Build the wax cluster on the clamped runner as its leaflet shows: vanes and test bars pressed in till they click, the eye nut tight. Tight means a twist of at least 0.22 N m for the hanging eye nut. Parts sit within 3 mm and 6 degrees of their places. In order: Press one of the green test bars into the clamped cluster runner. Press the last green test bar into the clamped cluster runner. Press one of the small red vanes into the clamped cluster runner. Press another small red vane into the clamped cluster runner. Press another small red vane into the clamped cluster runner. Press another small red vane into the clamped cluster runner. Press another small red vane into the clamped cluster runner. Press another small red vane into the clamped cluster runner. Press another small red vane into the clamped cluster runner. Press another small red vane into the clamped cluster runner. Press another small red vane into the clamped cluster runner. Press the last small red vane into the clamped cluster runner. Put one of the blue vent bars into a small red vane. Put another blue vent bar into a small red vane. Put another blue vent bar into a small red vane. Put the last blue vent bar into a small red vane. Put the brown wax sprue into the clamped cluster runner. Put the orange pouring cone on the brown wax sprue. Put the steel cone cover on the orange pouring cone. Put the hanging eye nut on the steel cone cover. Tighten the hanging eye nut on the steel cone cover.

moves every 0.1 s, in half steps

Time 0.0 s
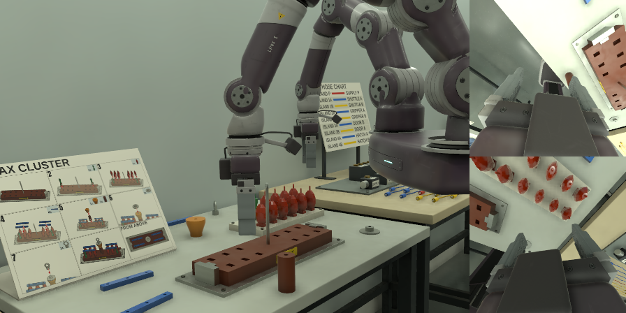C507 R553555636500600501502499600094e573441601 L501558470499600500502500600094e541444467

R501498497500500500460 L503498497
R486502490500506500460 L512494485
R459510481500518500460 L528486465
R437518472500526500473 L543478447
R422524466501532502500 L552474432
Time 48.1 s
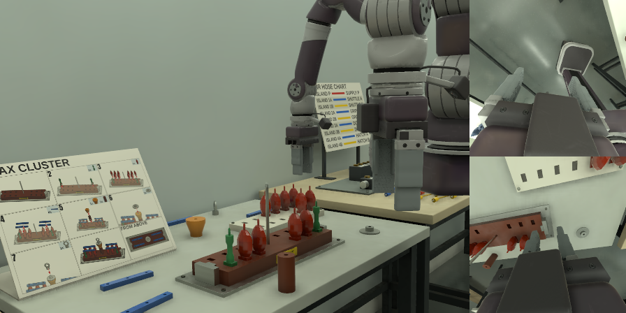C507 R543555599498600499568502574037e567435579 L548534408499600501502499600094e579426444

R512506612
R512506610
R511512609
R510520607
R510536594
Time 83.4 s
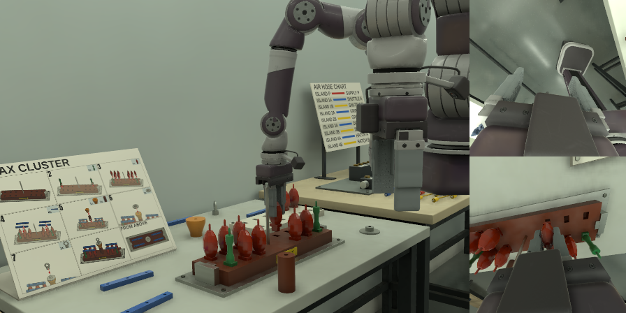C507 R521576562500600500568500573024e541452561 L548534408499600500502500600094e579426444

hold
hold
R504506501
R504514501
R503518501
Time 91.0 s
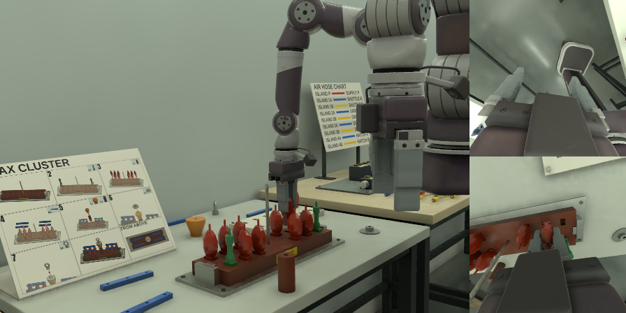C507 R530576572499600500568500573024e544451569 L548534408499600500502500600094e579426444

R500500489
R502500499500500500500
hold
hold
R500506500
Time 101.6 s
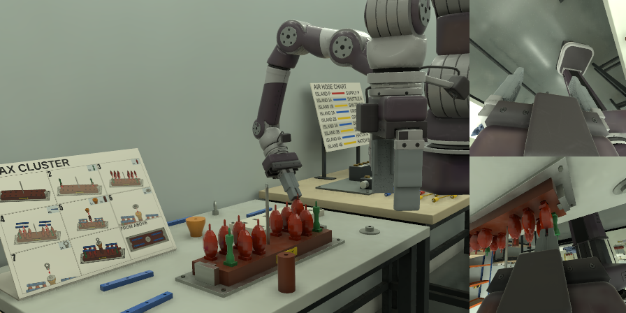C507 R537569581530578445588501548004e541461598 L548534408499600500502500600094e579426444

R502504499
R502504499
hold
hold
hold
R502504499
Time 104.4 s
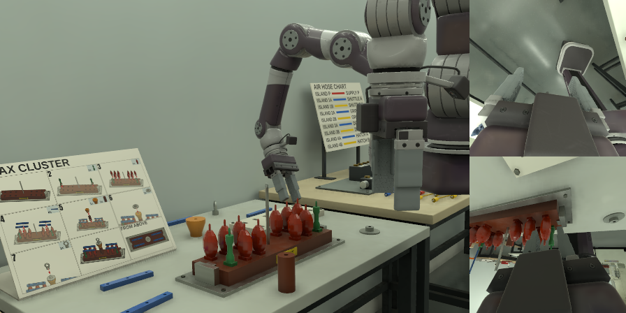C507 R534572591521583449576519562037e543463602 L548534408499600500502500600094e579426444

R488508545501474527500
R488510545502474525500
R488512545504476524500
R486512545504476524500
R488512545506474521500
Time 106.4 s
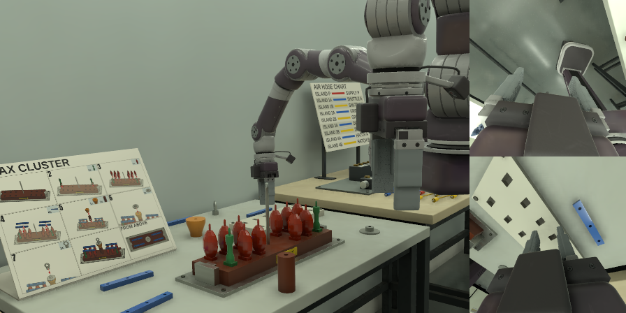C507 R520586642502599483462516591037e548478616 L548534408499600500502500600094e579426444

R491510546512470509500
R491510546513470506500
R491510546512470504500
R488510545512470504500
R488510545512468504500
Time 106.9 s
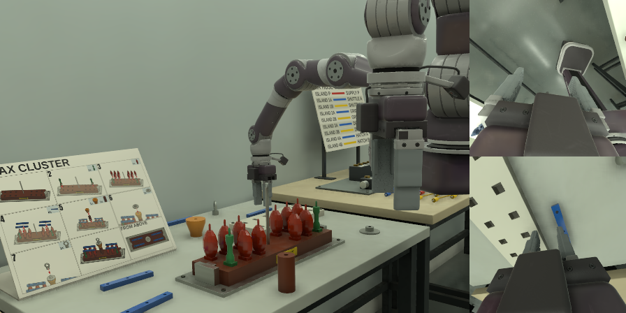C507 R517590655500600494436505577037e548486618 L548534408499600500502500600094e579426444

R490512544511468502500
R491510541511472502500
R496504525509484501500
R499500509504494501500
hold
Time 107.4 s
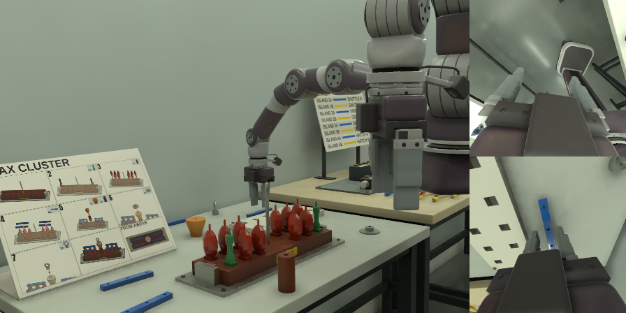C507 R515592663500600500424500565037e548492620 L548534408499600500502500600094e579426444

R501496497
R501498497
R500512500
R500526500501502502500
R500526500
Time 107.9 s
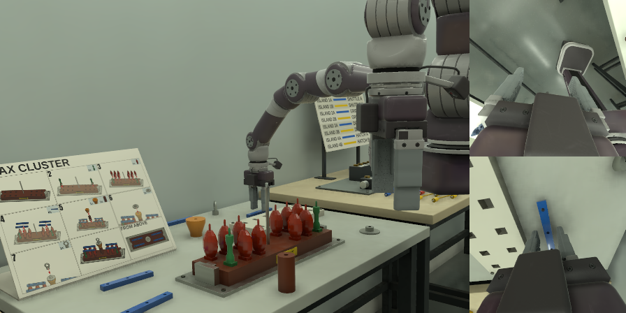C507 R515596663500600501424499565037e548495620 L548534408499600500502500600094e579426444

R502518499
hold
R502500499
hold
hold
R501498497500500500463
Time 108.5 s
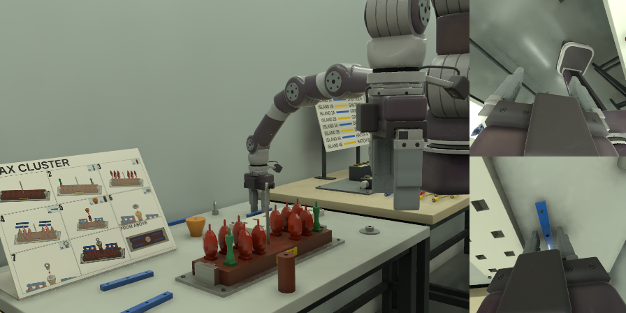C507 R515598663499600501425499566037e548498620 L548534408499600500502500600094e579426444

hold
hold
hold
R502492499
R504466494
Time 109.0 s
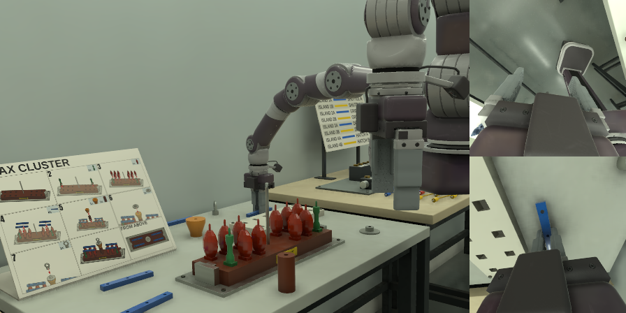C507 R515597663500600501425499566015e548497620 L548534408499600500502500600094e579426444

R505436485
R508420469
R514418450
R519426429
R524436413
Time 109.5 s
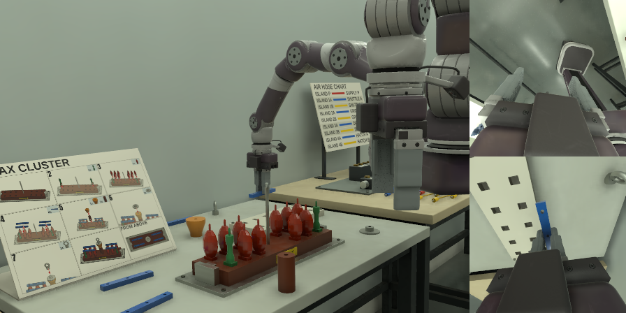C507 R518577650499600502425498566015e549473614 L548534408499600500502500600094e579426444

R527450403
R529462396
R530472394497502499500e501434451 Le500502500
R529478392
R529482392
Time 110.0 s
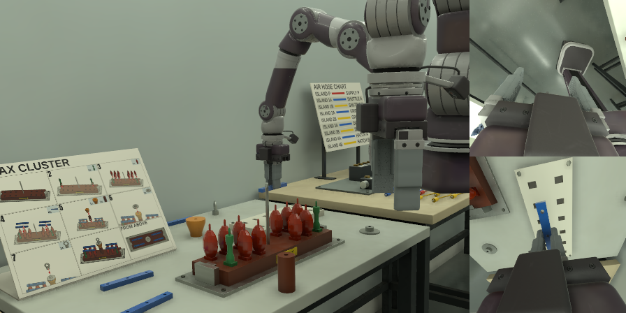C507 R525569622499600502425498566015e550453600 L548534408499600500502500600094e579427444

R531486391
R531486391
R531486391
R529488392497502499500
R529488392
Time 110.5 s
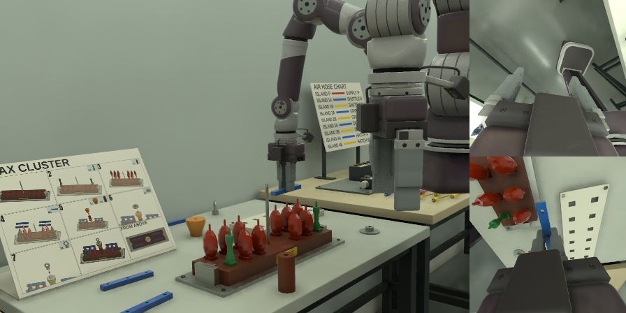C507 R532566592499600501426498567015e551443584 L548534408499600500502500600094e579427444

R531488391
R530490394
R529492403
R525496415500502500500
R520504431
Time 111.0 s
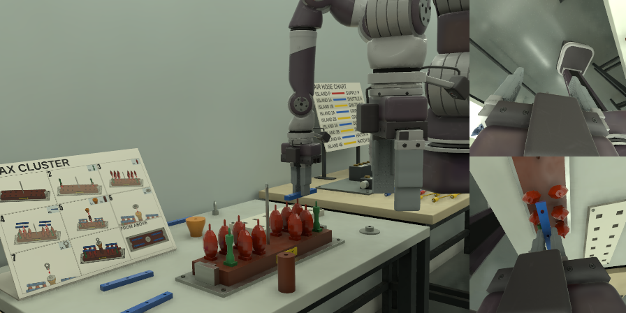C507 R539564566499600501427499568015e551439566 L548534408499600500502500600094e579427444

R517510447
R513510470
R507504489
hold
hold
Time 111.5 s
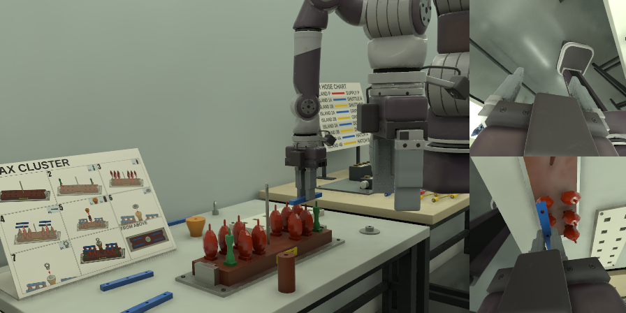C507 R541565561499600501427499568015e553440560 L548534408499600500502500600094e579427444

hold
hold
R501500502
hold
hold
R501498502
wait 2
R501502502498500501500
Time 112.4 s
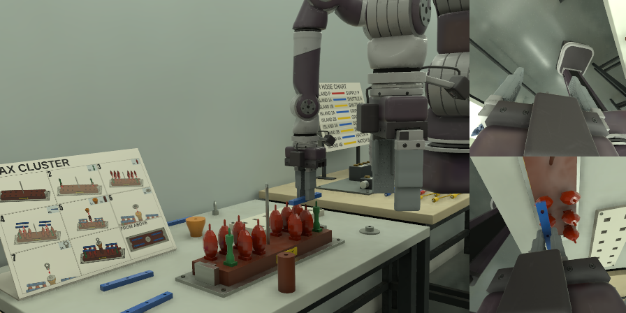C507 R541566561499600501427499568015e553440560 L548534408499600500502500600094e579427444

R501508502
R501516502
R503520501
R502522499
R500520500e508524499 Le498500501
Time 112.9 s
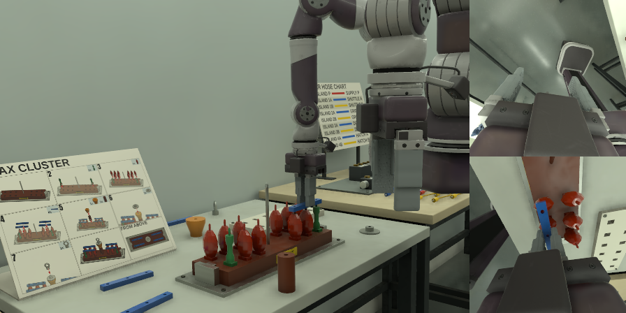C507 R540570561499600500427499568015e549444561 L548534408499600500502500600094e579427444

R503512501
R503502501
hold
hold
R501502502500500500521
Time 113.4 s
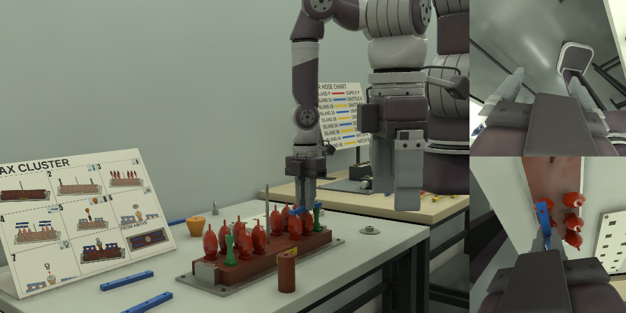C507 R540572561499600500427499568015e551446560 L548534408499600500502500600094e579427444

hold
hold
hold
R500482500e500484500 Le500502500
R500454500
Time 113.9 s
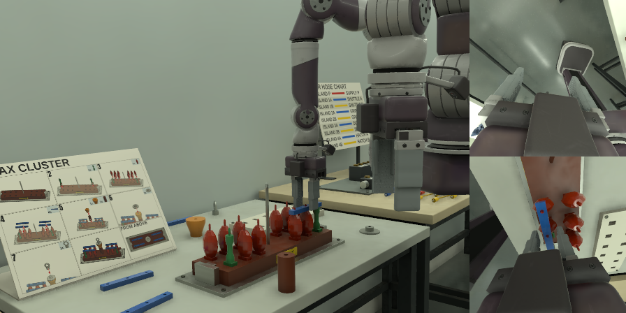C507 R540571561499600500427499568037e551445560 L548534408499600500502500600094e579427444

R501430502
R503412501
R504410499
R502416499e570444494 Le500502500
R501440502e554466496
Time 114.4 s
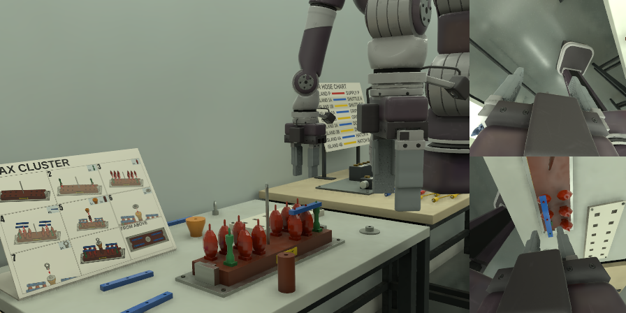C507 R541549561498600501427498568037e568428559 L548534408499600500502500600094e579427444

R501474502e527490499 Le498498501
Re506498500
R500498500
hold
B504501500
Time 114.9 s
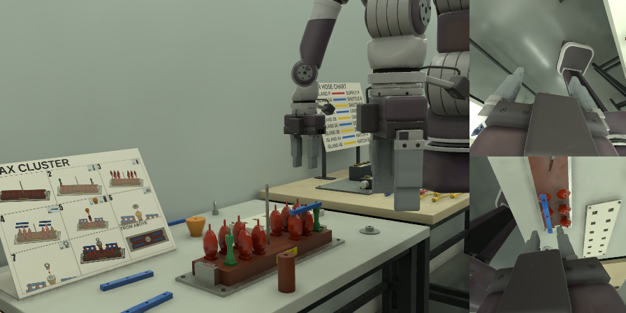C507 R540545561499600500427499568037e572426559 L548534408499600500502500600094e579426444

B515502500
B530505500
B543507499
B551508499
B554508499
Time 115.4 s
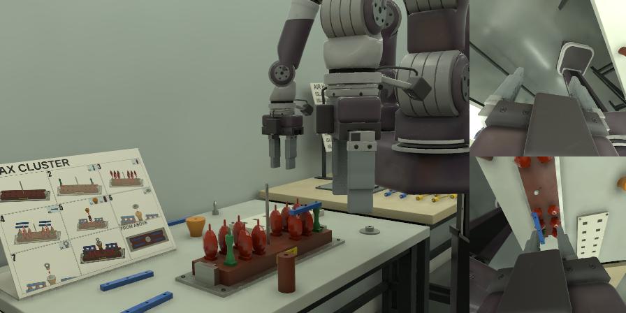C507 R523545559499600500427499568037e553426556 L530534406499600500502500600094e561427442

B551508499
B543507499
B531505500
B515502500
hold
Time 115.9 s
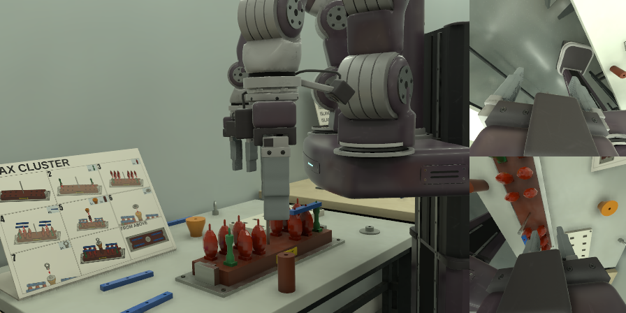C507 R502546556499600501427499568037e535426554 L509535403499600501502499600094e542426439

hold
hold
hold
hold
hold
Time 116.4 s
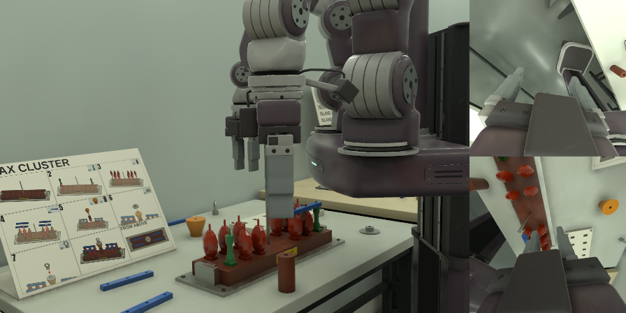C507 R503545556499600500427499568037e534426554 L510534403499600500502500600094e541426439

hold
hold
R487506475
R466514446500498500500
R453520428
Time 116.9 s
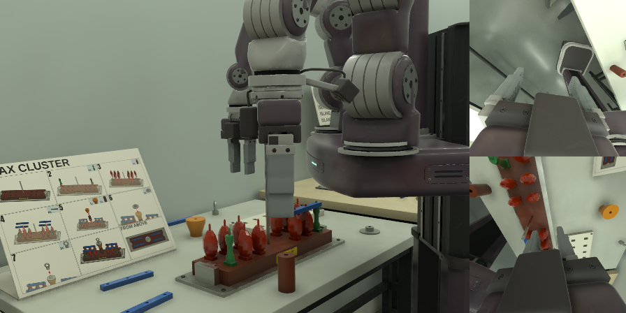C507 R500547551499600501426499568037e530428551 L510534403499600500502500600094e541426439

R447524417500496500500
R445524411498496501500
R444524409
R444524409496496501500
R444524409
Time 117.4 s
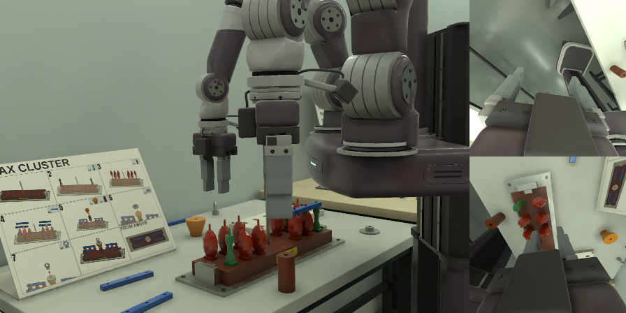C507 R484554527500600501424499565037e516437537 L510534403499600500502500600094e541426439

R444524409498498501500
R444526409498496501500
R443528412
R446532413497496503500
R446540415
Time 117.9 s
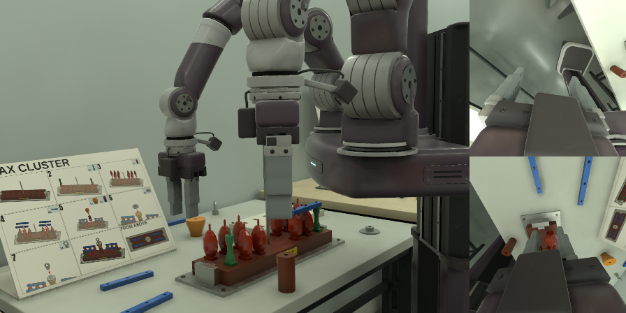C507 R468561502500600501423499563037e506450523 L510535403499600500502500600094e541426439

R449548416
R453558423498498501500
R457566433498496501500
R466576446
R475580460497498503500
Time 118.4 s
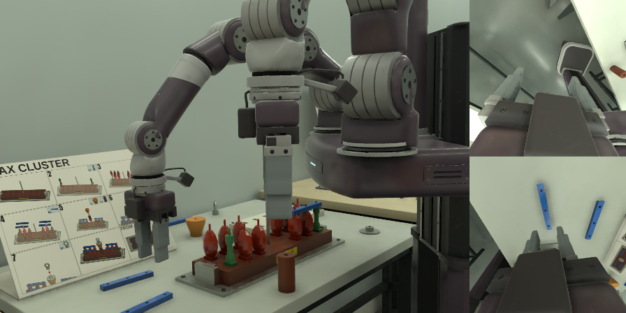C507 R455578483501600501421500562037e497475510 L510535403499600500502500600094e542426439

R486574478
R494560489
R499534496
hold
R503500501
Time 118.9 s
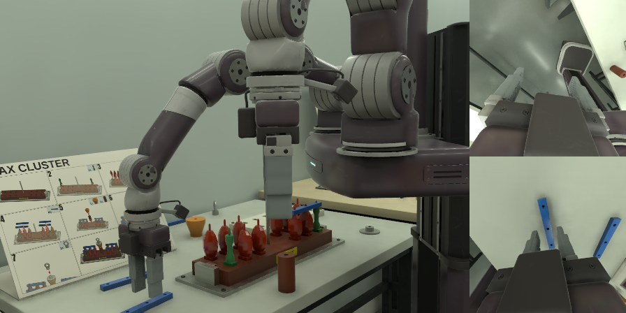C507 R452591479499600500421499561037e495488508 L510535403499600500502500600094e542426439

hold
hold
hold
R501514502
R499528503
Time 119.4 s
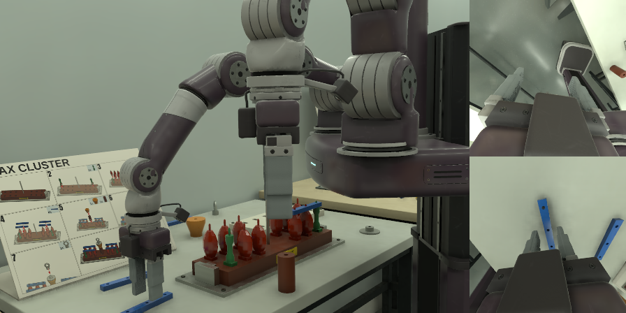C507 R452594479499600500421499561037e495489508 L510535403499600500502500600094e541426439

R499528503
R501520502
R503510501
R503502501
hold
hold
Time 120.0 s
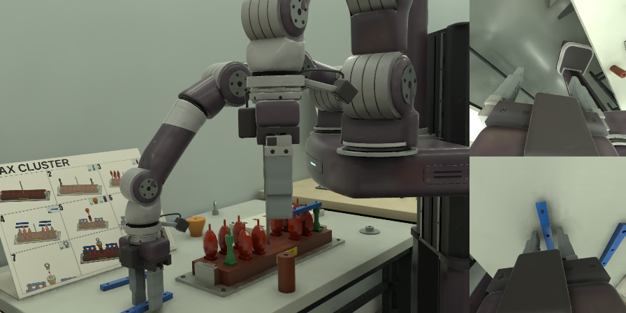C507 R452598479499600500421499561037e494494508 L510535403499600500502500600094e541426439

R501498502500500500464
hold
hold
hold
R503494501
R503470503
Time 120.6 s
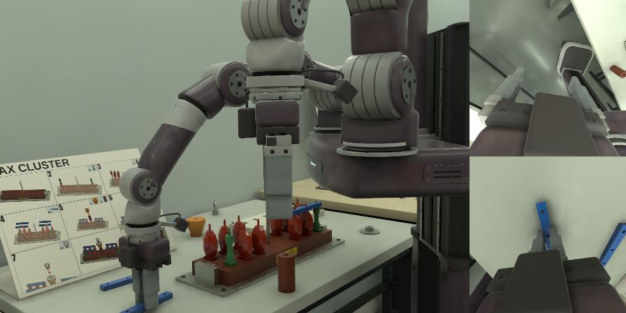C507 R452597479499600500421499561015e494493508 L510535403499600500502500600094e541426439

R508442506
R517424513
R527416522500502500500
R540418535
R552424543501502497500
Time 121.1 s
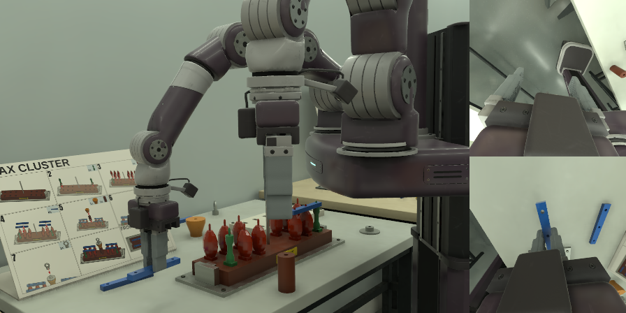C507 R458578483498600499421499562015e498472511 L510535403499600501502499600094e541426439

R560436549501504497500
R566446555501504497500
R572454559501504497500
R575462560501504497500
R575470562502504499500
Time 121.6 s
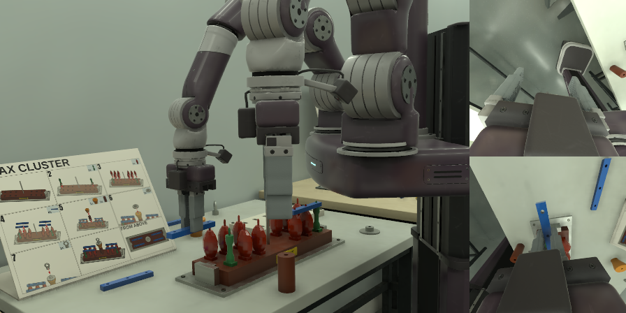C507 R476565498498600499424499564015e509450519 L510535403499600501502499600094e541426439

R575474562502504499500
R575480562501504497500
R572486559501504497500
R563494552
R551504541501502497500
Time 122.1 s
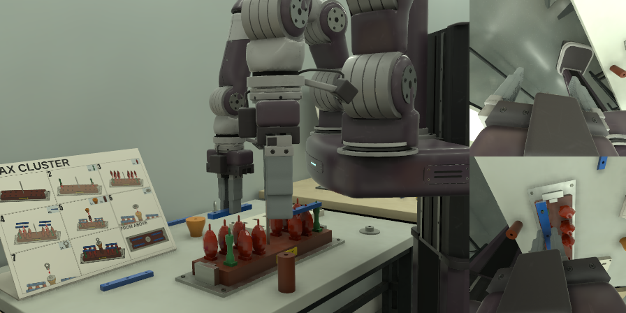C507 R495561513498600499426499567015e519440528 L510534403499600501502499600094e541426439

R536518530
R524528521500502500500
R510518511
R504504505
hold
hold
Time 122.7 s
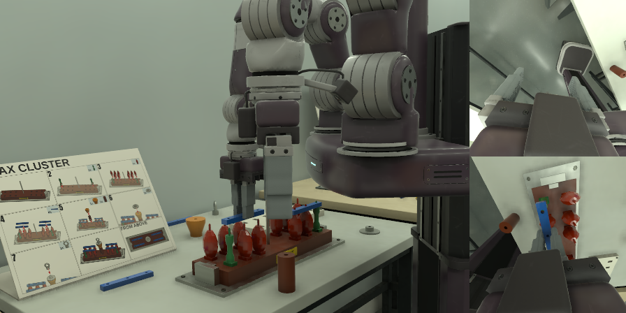C507 R500565517499600500427499568015e518442528 L510535403499600500502500600094e541426439

R503504501
R503512501
R503516501
R501520504
R501522502500500500500
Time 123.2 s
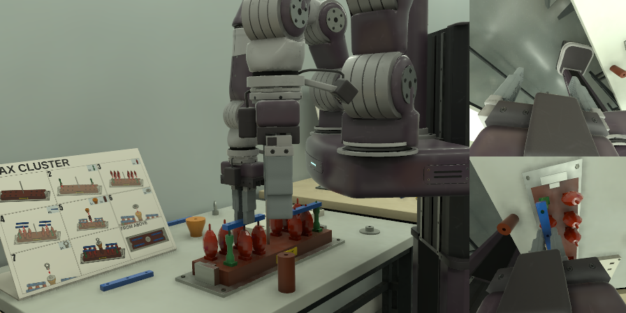C507 R501569518499600500426499568015e516445527 L510534403499600500502500600094e541426439

R501522502
R503514501
hold
hold
R501502502500502500521
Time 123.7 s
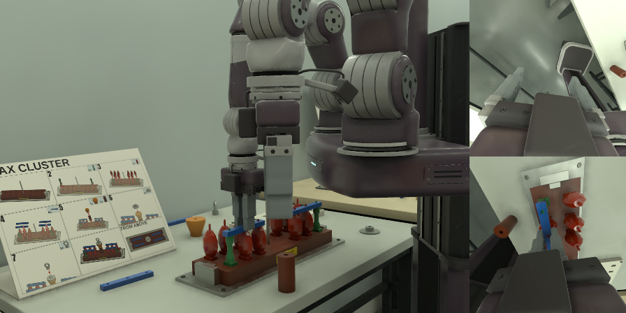C507 R501572517499600500426499568016e514447525 L510535403499600500502500600094e541426439

hold
R501502502500500500500
R501500502
R498486501
R490460501
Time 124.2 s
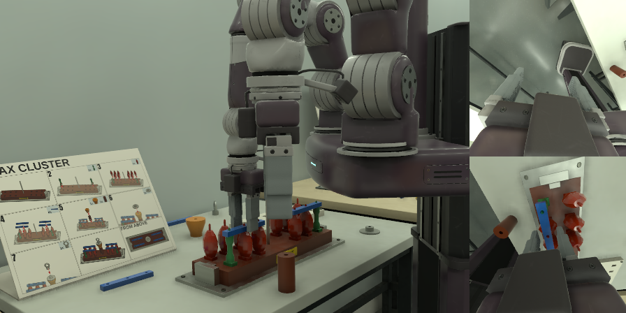C507 R500571517499600500427499568037e515447526 L510535403499600500502500600094e541426439

R477452502
R463464498500502500500
R444484497500504500500
R424504495500504500500
R411522496500504500500
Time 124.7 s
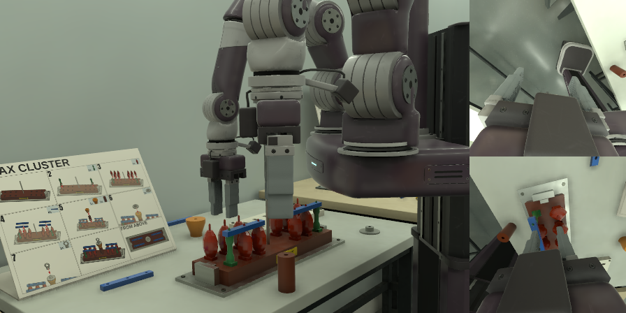C507 R487564517499600500428500569037e513444529 L510534403499600500502500600094e541426439

R404536494500504500500
R402546494
R404552494499504503500
R405554496
R407554495499504504500
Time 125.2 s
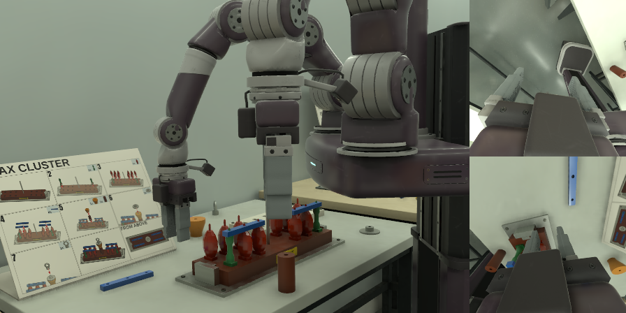C507 R460577515500600500430500572037e496462528 L510535403499600500502500600094e541426439

R409552494501504504500
R413550495501504502500
R424546495499504503500
R437538497
R457524498499502504500
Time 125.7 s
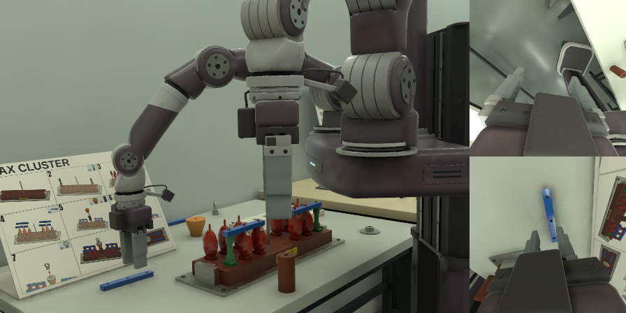C507 R438590513501600500433500574037e486485529 L510535403499600500502500600094e542426439

R483510500
hold
hold
hold
R500516500
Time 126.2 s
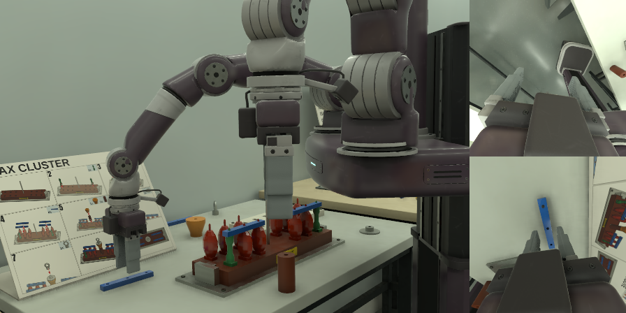C507 R436591513499600500433499574037e485488529 L510535403499600500502500600094e541426439

R498530501
R498528501
R501518502498500501500
R503508501
hold
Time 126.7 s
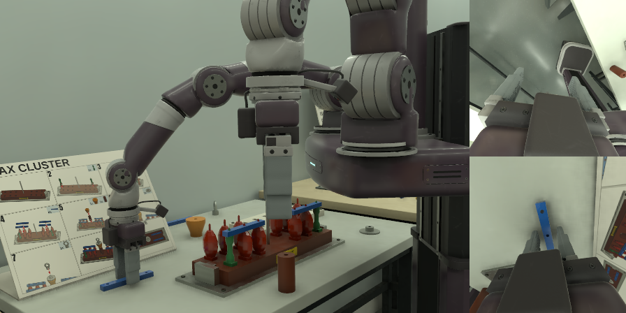C507 R435598513499600500433500574037e484494529 L510535403499600500502500600094e541426439

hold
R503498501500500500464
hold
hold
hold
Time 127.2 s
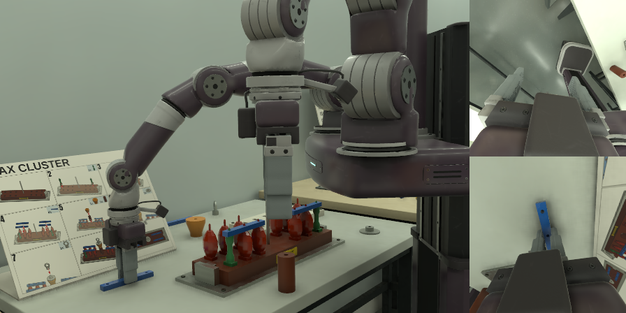C507 R435598513499600500433500574015e484494528 L510535403499600500502500600094e541426439

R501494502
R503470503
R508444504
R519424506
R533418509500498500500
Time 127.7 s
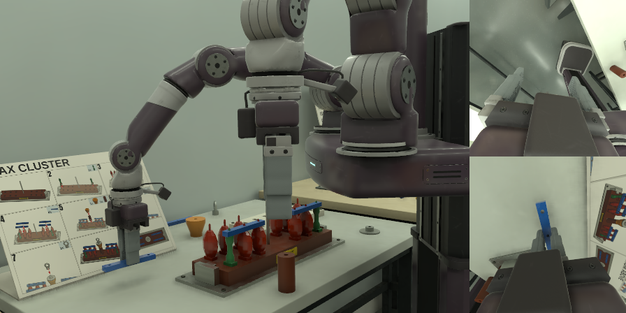C507 R438585513498600499433499574016e486483529 L510535403499600501502500600094e541426439

R550420514
R564428520501496497500
R576442524
R586454527501496497500
R592464527499494498500
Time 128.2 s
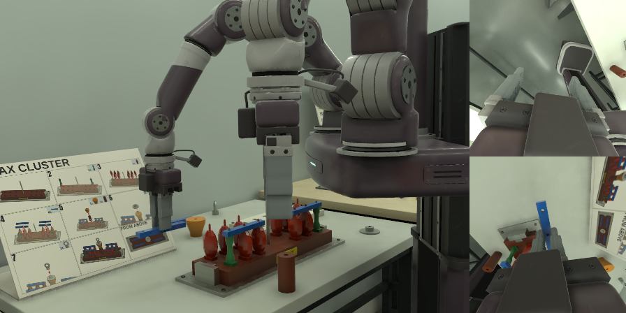C507 R457569519498600500430499572015e497459532 L510535403499600501502499600094e541426439

R597472527
R597480529501496497500
R595482528501494497500
R585486525
R574492522501496497500
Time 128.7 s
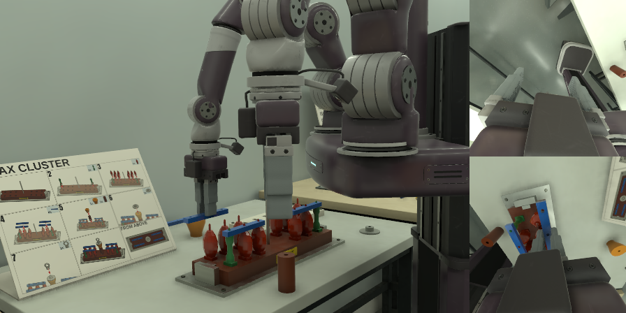C507 R481565525498600500428499569015e509446535 L510534403499600501502500600094e541426439

R560500519e516482503 Le500502500
R548504515499498498500
R526504508
hold
R503498501
hold
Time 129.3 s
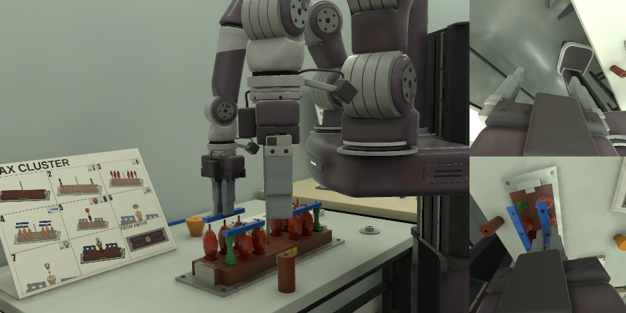C507 R490565528499600500427500568015e512443536 L510534403499600500502500600094e541427439

hold
R501502502
R501506502503500501500
R503512501
R503518501
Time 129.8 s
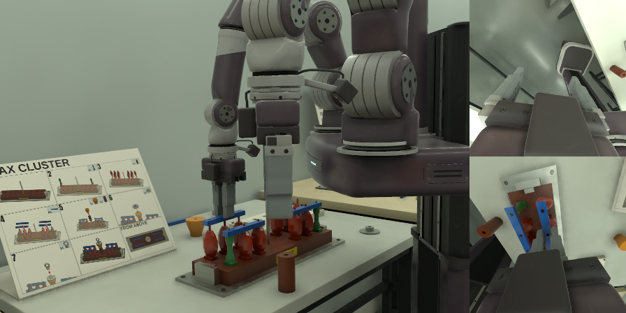C507 R490568528499600501427499568015e511444535 L510534403499600500502500600094e541427439

R501522502
R503524501
R503514501
hold
hold
hold
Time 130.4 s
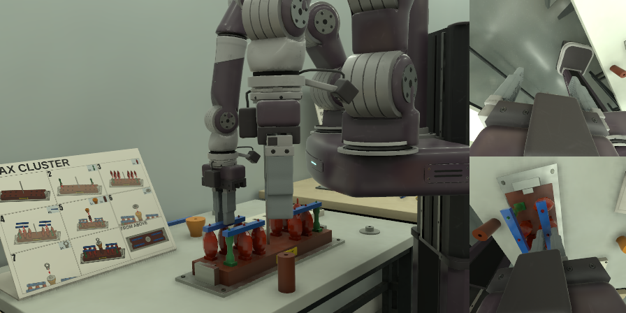C507 R490571528499600501427499568016e509447534 L510534403499600500502500600094e541427439

R501506502498500501515
hold
hold
hold
R501482504
